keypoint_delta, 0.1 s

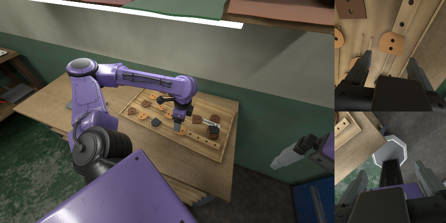R 253 270 51, 0 100 0, 64 0 -77, 94. L 56 515 356, -1 100 0, -33 0 -95, 71. Base. Head 50 51. Camera 597, 0 78 63, 100 0 0

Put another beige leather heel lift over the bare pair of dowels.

R499500500 L506502497501501501503500500 B500500500
